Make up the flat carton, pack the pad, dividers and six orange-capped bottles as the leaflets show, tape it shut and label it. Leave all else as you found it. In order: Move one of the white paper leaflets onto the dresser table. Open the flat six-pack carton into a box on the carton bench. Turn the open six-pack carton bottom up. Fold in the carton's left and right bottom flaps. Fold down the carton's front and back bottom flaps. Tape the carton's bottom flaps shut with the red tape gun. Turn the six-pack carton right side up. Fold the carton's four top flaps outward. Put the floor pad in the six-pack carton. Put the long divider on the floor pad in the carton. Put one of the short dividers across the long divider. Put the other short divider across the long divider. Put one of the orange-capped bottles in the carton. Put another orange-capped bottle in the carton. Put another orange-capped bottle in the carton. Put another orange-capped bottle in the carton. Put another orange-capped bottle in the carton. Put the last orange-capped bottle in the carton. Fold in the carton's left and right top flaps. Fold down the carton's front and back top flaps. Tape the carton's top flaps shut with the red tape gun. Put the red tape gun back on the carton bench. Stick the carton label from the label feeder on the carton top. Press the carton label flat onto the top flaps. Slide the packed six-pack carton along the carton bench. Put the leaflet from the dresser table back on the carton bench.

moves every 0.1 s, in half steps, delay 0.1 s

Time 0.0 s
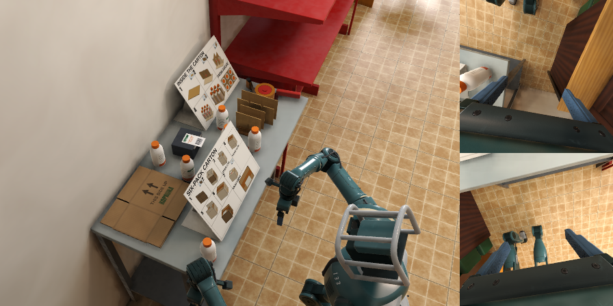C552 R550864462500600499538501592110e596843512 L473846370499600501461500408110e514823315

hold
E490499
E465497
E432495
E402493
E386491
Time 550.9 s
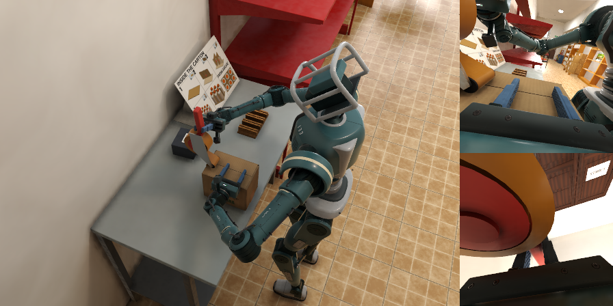C552 R467802518459450423590491458022e551837601 L503852509542503591591501458067e508813400

R523502488502500506500
R523502488503500507500
R520502491
R513504495502500504500
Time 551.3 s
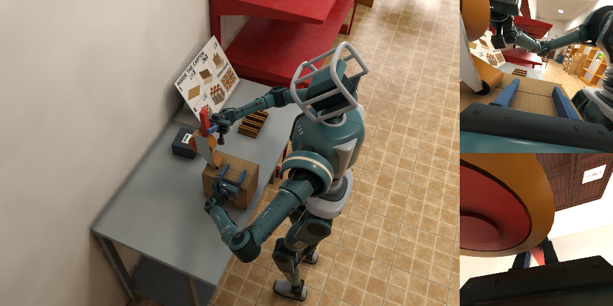C552 R472801516461450423590495458022e553839601 L503852509542503591591501458067e508813400

hold
R502504499
hold
hold
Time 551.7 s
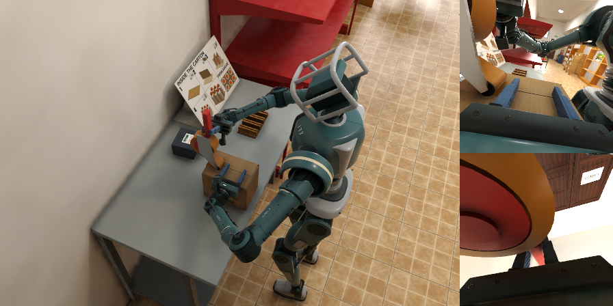C552 R473801515461450423591495458022e553839601 L503852509542503591591501458067e508813400

hold
L499506498
L499502498496498502500
L498496494494498502500
L495492487492498506500
L486494473490500507500
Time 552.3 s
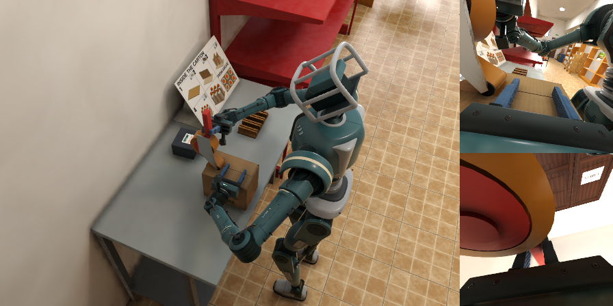C552 R473801515461450423591495458022e553839601 L503852508541505591591500458067e509812399

L480498458487500505500
L475502452487500505500
L477504456489500505500
R504504498 L485508469493500503500
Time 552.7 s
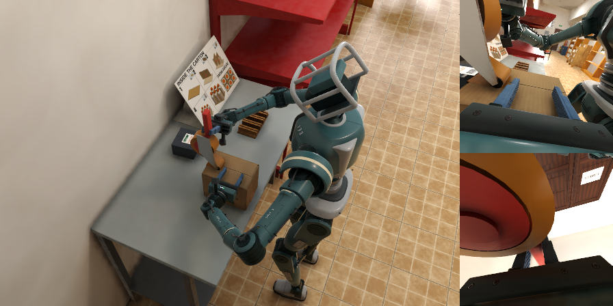C552 R473801515461450423591495458022e554839601 L498851499541516590591501459067e513807394

R509502496502500504500 L492510486
R518502492502500506500 L498510496
R524502490502500506500 L500510500
R528502488502500506500e510504509 L502512499
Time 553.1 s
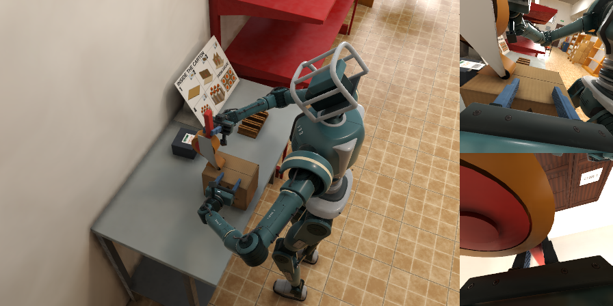C552 R476801514462450422591497458022e555840602 L497852496541518590591500459067e513807394

R529502488502500506500
R529502486504500505500 L500514500
R529502486504500505500
R529502488502500506500
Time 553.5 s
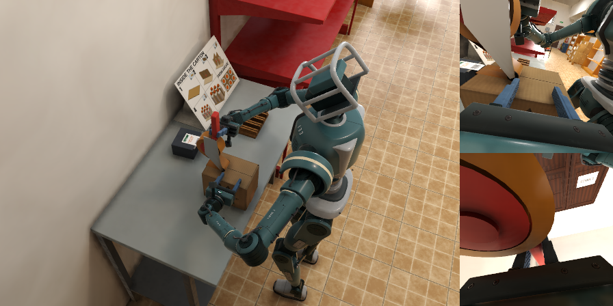C552 R482801511464450421591501458022e557841603 L497852497541517590591501458067e513807394

R526504489502500506500
R518504492
R510504493
hold
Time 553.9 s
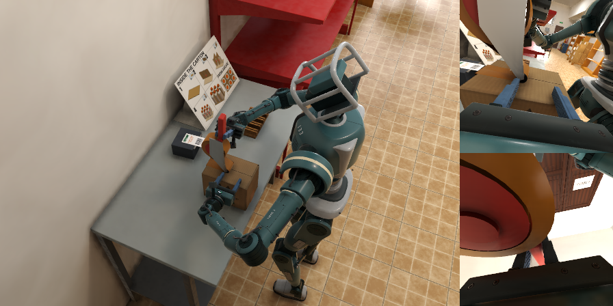C552 R487800509465450421591503458022e559843603 L497852497541516590591500458067e513807394

hold
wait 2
R496504502 L496514500 B499501500
R493504505 L494514502 B498501500
R492504508 L492514506 B496502500
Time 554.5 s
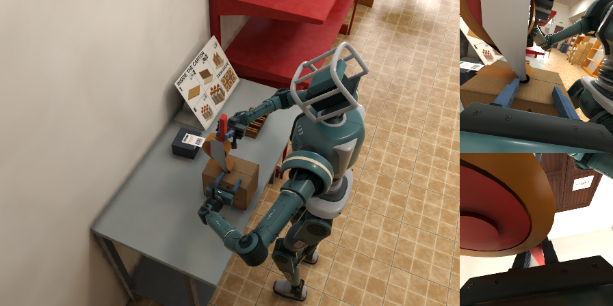C552 R487801509465450421591503458022e559843603 L497852497541516590591500458067e513807394

R491504508 L491514508 B495503500
R488504512 L489514511 B494503500
R486504513 L488514512 B493504500
R485504517 L487514514 B491504500
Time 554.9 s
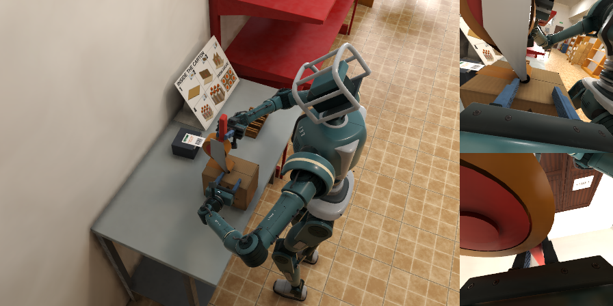C552 R487801509465450421591503458022e560842602 L497852497541516590591500458067e513808394

R484504518 L485514515 B490505500
R482504519 L484514518e483500516 B489506500
R481504521 L482514519 B489506500
R479504522 L480514519 B488506500
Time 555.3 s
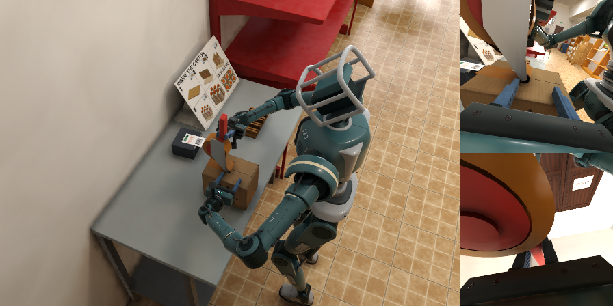C552 R487801509465450421591503458022e563840599 L497852497541517590591500458067e513809393

R480504524 L481514521 B487507500
R479504526 L480514524 B487508499
R476504525 L480514524 B486508499
R474504526 L478514525 B486507500
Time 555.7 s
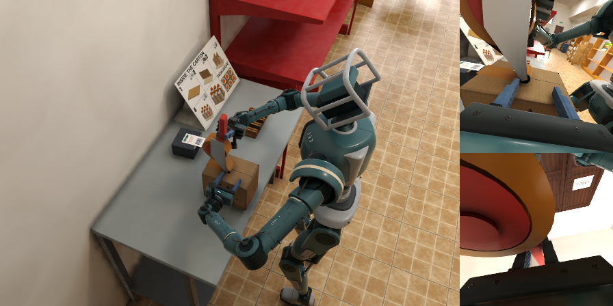C552 R487801509465450421591503458022e567838595 L497852497541516590591501458067e513811392

R475504528 L477514527 B485508500
R478504529 L477514527 B485508500
R475504528 L477514527 B485508500
R475504528 L479514526 B485508500
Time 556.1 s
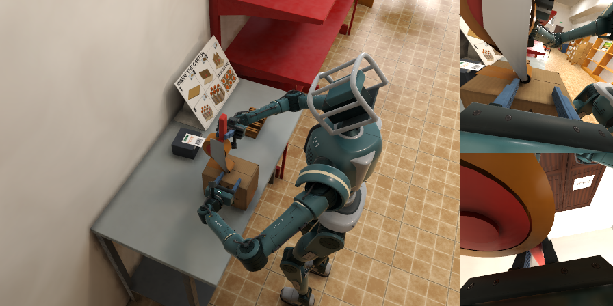C552 R487801509465450421591503458022e570835590 L497852497541517590591500458066e514813392

R476504530e492484506 L479514526 B485508500
R475504528 L477514527 B485508500
R477504527 L478514525 B485508500
R477504527 L478514525e483500527 B486508500
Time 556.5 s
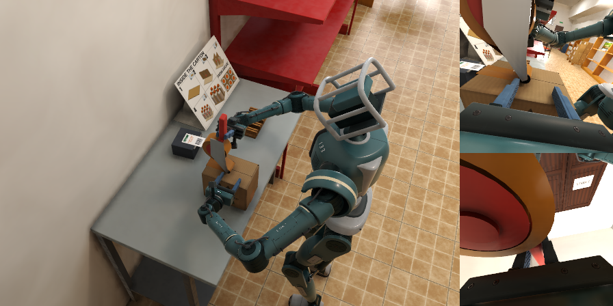C552 R487801509465450421591503458022e573833586 L497852497541517590591500458067e515814392

R476504525 L480514524 B486507500
R478504525 L480514524 B487507500
R480504524 L482514523 B488507500
R481504521 L483514520 B489506499
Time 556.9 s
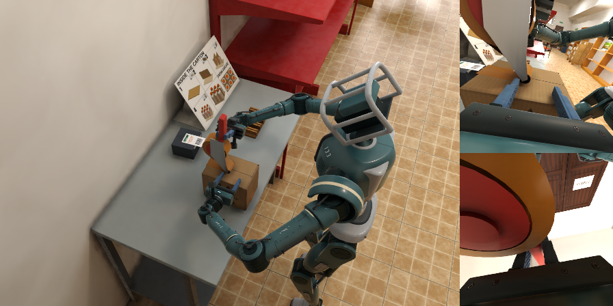C552 R487801509465450421591503458022e575831580 L497852497541517590591501458067e516815392

R483504520 L484514518 B489505499
R484504520 L486514517 B490505500
R486504517 L489514515 B491505500
R485504515 L488514514 B492504500
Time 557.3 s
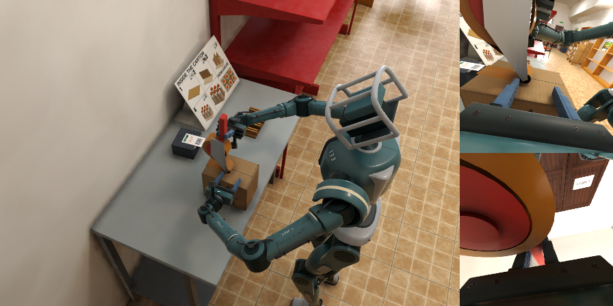C552 R487801509465450421591503458022e577829576 L497852497541517590591501458067e517815393

R488504514 L489514511 B494504500
R490504513 L491514510 B495503500
R491504508 L492514508 B496502500
R493504505 B497501500
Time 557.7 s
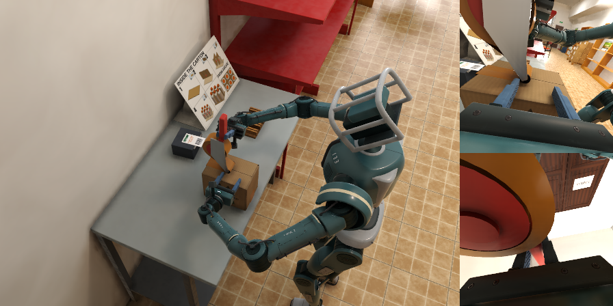C552 R487801509464450421591503458022e578828574 L497852497541517590591501458067e518816393

R497504503 L499514503
hold
hold
hold
R498500501500500500500 L498502501500500500500
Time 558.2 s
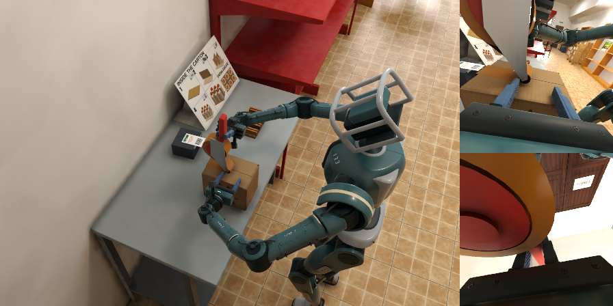C552 R487801510464450421590503458022e578828573 L497852497541517590591501458067e518816393

hold
hold
hold
hold
R499500498
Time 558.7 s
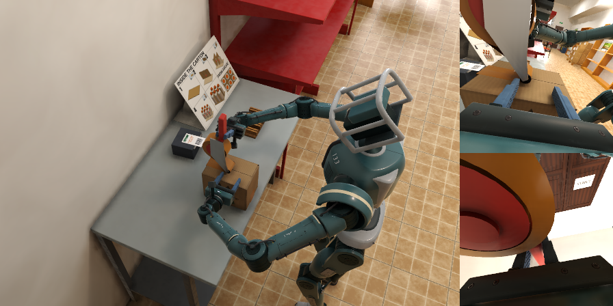C552 R487801509464450421591502458022e578828574 L497852497541516590591500458067e518816393

R499502498 L500504500
R501502497 L500506500
R503502497 L500508500
R509502496501500502500
R517502493502500504500
R524502490502500504500
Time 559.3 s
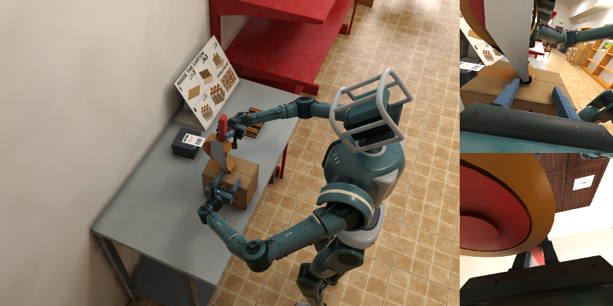C552 R488801509465450421591503458022e579829574 L497852497541516590591501458067e518816393

R529504487502500506500
R531502487502500506500
R532502484502500506500
R532502484502500506500
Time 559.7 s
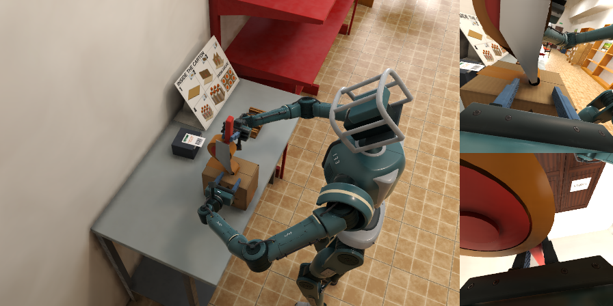C552 R495800506466450420590507457022e583832576 L497852497541516590591500458067e518816393

R534502483502500506500
R534502483503500507500
R534504483503500507500
R534504483503498507500
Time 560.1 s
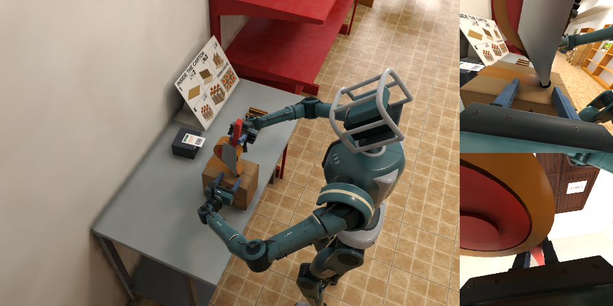C552 R501800503468450420590511457022e586833578 L497852497541516590591500458067e518816393

R537504484504498509500e516502513
R537504484504500509500
R534502483504500509500
R533502486505500507500
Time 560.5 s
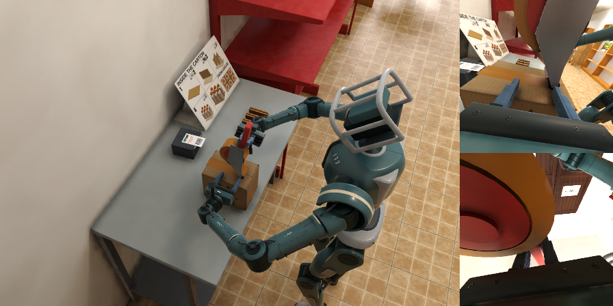C552 R509800499471450418589517458022e589835580 L497852497541516590591500458067e518816393

R532502489503500507500
R531502487503500507500
R527502486503500507500
R521502489502500506500
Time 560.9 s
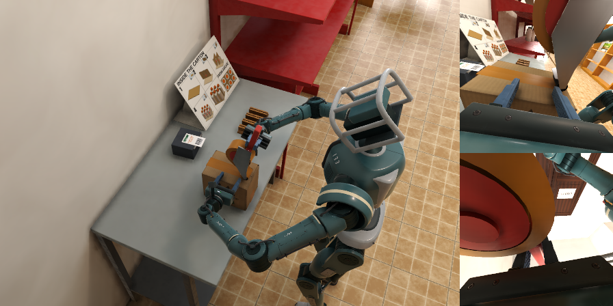C552 R517800496474451417588524459022e593837581 L497852497541516590591500458067e518816393

R517502493502498504500
hold
R502502499501500502500
hold
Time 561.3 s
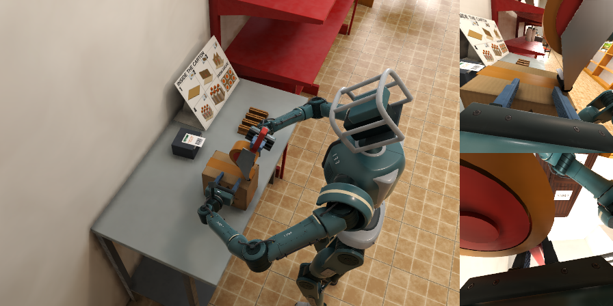C552 R519800495476452416587527459022e594837582 L497852497541516590591500458067e518816393

hold
hold
R506502498501498502500 L500510500
R513502495502498504500
R518502492502498506500 L500512500
